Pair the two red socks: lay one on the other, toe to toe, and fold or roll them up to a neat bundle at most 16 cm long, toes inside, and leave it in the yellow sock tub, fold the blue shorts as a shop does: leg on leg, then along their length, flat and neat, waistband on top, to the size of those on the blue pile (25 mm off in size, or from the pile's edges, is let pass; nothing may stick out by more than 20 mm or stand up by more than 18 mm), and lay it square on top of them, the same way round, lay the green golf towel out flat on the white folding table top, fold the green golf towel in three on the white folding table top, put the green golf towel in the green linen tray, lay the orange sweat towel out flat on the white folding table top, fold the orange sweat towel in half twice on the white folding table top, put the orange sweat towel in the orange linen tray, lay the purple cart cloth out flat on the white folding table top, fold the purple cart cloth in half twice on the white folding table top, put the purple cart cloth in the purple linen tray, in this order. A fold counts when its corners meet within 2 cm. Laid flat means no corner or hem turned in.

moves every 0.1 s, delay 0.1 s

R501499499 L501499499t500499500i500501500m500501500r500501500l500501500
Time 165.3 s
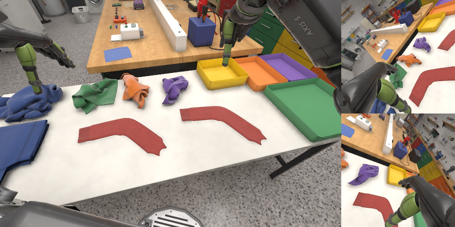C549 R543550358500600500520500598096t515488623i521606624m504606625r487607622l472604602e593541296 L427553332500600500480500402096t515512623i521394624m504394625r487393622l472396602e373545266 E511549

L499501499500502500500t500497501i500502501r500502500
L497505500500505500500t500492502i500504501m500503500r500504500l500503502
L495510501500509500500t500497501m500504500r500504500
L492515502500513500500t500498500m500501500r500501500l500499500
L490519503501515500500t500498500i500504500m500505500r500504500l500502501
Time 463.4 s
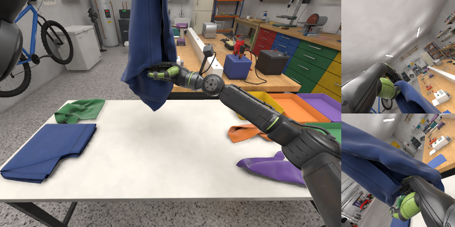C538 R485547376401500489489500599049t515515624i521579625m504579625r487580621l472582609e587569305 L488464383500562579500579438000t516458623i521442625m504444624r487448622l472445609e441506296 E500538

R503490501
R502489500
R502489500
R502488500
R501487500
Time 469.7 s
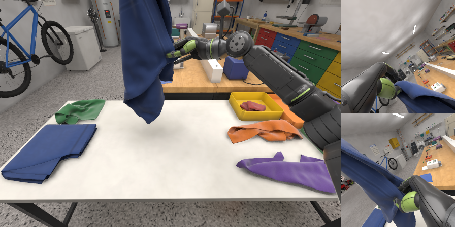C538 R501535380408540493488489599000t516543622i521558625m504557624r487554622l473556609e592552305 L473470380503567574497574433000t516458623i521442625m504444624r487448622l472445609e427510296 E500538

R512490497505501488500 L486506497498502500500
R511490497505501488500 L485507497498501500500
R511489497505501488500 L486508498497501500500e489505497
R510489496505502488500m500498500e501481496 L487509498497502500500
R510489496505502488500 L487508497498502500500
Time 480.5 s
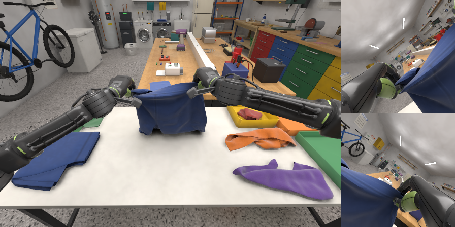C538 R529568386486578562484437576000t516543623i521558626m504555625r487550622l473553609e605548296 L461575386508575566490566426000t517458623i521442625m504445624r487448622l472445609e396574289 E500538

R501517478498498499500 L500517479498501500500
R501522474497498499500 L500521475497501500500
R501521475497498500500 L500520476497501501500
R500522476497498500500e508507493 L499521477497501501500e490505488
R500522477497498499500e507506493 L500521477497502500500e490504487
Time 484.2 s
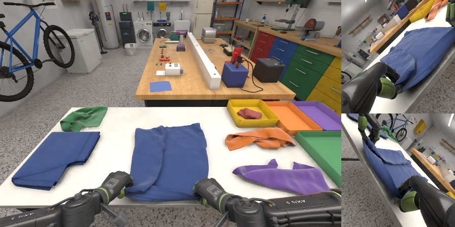C538 R529644308491598515450482585000t517542623i521558626m504555625r487550622l473553609e620577277 L461643316507598521470522407000t517458623i521442625m504445624r487448622l472445609e379586256 E500538

E500551
E500566
E500558
hold
hold
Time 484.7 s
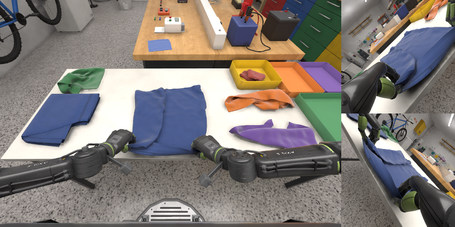C553 R529639312491598515451482585000t517542623i521558626m504555625r487550622l473553609e620572281 L461638319507598521470522407000t517458623i521442625m504445624r487448622l472445609e379581260 E500553

hold
hold
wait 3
R501499499501501500500 L501496500499500501500
R501499499503502501500 L503492500498501502500
R501500498505502503500 L505488500496502502500
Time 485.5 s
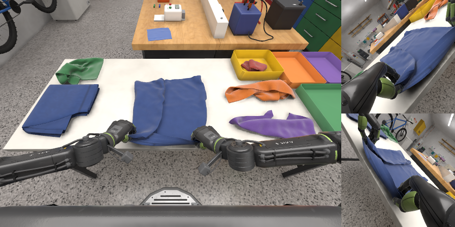C555 R529638312491598516451482585000t517542623i521558626m504555625r487550622l473553609e620572281 L461637320507598520470521407000t517458623i521442625m504445624r487448622l472445609e379580261 E500555

R501500497506503503500 L506486499495502502500
R501500497506503503500 L507485499494502502500
R500500496507503504500 L508484500494502502500
R501501496508504504500e500509493 L509485500494502502500e506495519
R501501496508504504500e499510494 L510487499493502502500
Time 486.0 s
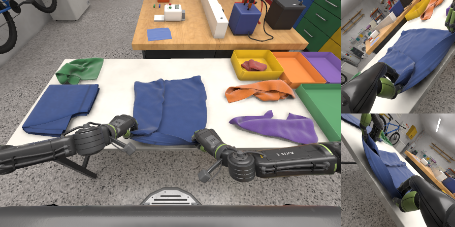C555 R530639312487595527457470585000t517542623i521558626m504555625r487550622l473553609e620577277 L464630320503599510466511407000t517458623i521442625m504445624r487448622l472445609e381579267 E500555

R500501497507503503500 L510489499493502502500
R500501496507503503500 L510490499494502503500
R500501496508503504500 L511491499494502503500
R500501496508503504500 L511492498494502502500
R500501497508503503500 L512492498494502502500
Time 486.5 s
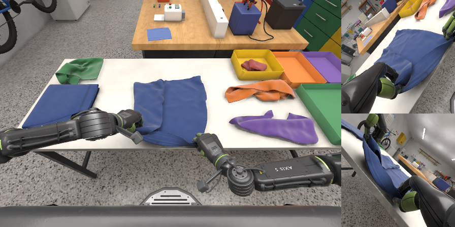C555 R530639310483589541465455582000t517542623i521558626m504555625r487550622l473553609e620582273 L469625319498600498462498407000t517458623i521442625m504445624r487448622l472445609e386578277 E500555

R500502496508504503500 L512492497494502503500
R500502496508504503500 L513493497494502503500
R500501496508503502500 L513494497494502503500
R500501496507502502500 L512495497495501502500
R500501497505502502500 L511496496496501502500
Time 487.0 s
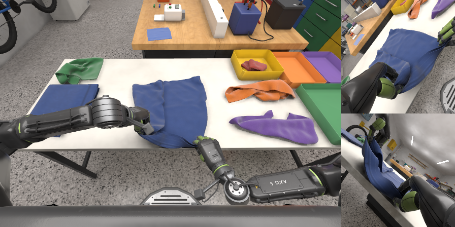C555 R529640309481581555473442577000t517543623i521558626m504555625r487550622l473553609e617589269 L476621318493599487459485410000t517458623i521442625m504445624r487448622l472445609e394579287 E500555

R499501497504502502500 L508497497497501501500
R499500498503501501500 L505498498498501501500
hold
L500499499499500500500
R500500499 L500499499
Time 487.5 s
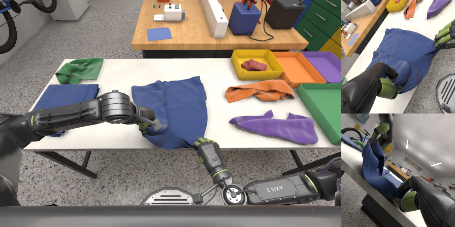C555 R529641309480577561476436573000t517543623i521558626m504555625r487550622l473553609e616592268 L479620317490598482459480411000t517458623i521442625m504445624r487448622l472445609e398579292 E500555

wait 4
R500499500
hold
hold
R500499499
hold
R500496501 L499499501
